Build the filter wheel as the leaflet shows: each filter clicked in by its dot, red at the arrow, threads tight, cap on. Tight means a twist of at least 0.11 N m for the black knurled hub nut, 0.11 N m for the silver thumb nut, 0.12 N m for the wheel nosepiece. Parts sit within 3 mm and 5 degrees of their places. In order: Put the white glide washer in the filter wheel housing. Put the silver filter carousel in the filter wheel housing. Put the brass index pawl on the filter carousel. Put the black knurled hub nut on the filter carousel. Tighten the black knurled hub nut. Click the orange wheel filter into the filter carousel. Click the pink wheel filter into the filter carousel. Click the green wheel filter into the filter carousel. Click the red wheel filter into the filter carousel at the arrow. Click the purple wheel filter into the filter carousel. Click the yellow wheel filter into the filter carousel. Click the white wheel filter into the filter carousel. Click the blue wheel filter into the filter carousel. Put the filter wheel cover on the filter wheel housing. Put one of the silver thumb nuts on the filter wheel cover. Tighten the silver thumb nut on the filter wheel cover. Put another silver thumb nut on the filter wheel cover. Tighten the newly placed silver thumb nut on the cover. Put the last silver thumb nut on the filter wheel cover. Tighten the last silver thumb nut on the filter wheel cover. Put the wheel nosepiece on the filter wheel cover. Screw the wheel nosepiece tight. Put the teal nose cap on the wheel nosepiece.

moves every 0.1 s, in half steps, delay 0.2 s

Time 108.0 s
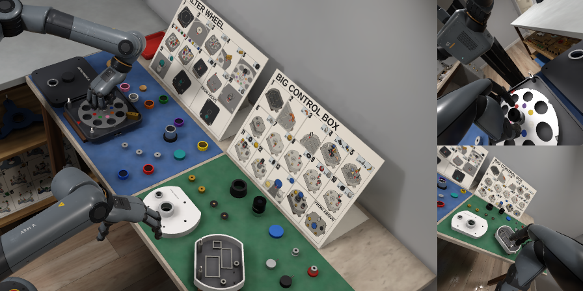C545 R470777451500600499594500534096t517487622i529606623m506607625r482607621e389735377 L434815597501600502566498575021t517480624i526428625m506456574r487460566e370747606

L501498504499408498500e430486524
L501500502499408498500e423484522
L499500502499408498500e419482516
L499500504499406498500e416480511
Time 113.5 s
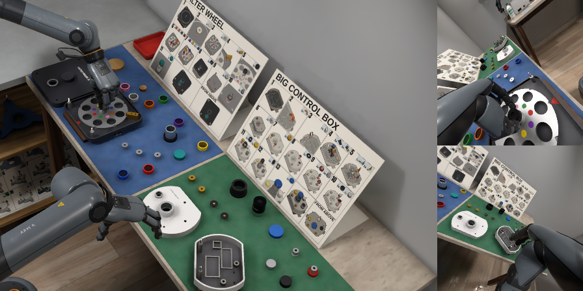C545 R470777452501600499594500534096t517487622i529606623m506607625r482607621e389735377 L434814598499600501436499577010t516473624i525436625m506455564r487458557e336740614

L501502498501572502500e568510491
L501502498501572502500e565514488
L499502498501572502500e563516487
L499502498500570500500e558514484
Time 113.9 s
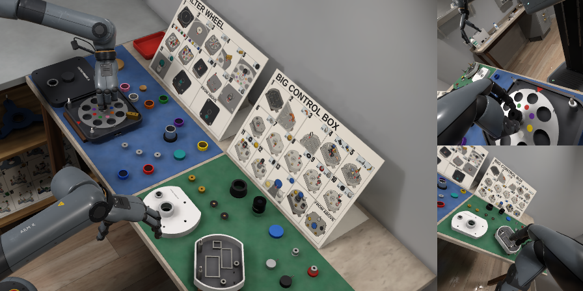C545 R470777452501600499594500534096t517487622i529606623m506607625r482607621e389735377 L434814598500600501484499599010t516473624i525436625m506455564r487458557e349742613

L499502498502570499500e555512482
L498502499502572501500e551512482
L498502499502572501500e547508481
L498502499502570499500e540506480
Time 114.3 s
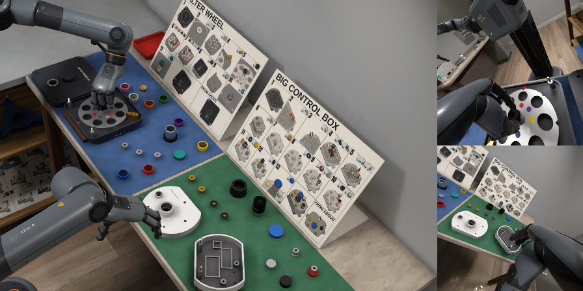C545 R470777452501600499594500534096t517487622i529606623m506607625r482607621e389735377 L434814597501600501537499593010t516473624i525437625m506455564r487458557e361746610

L498502499502570499500e534504482
L498502499502570501500e529504484
L498502501502568501500e523502487
L498502501502560501500e514500490
